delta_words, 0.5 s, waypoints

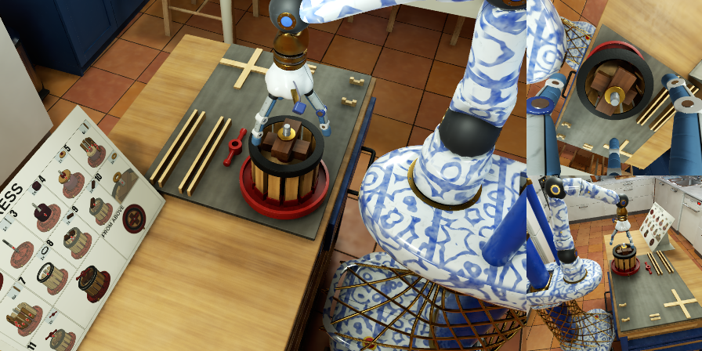R 49 707 693, 1 100 -2, -94 2 35, 142, tips 0 -82 147, 70 41 147, -70 41 147. Base. Camera 938, 0 79 62, 100 0 0

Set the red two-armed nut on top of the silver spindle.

R up 54 near 1 close 22t500513500i488493500m512493500 B500500500
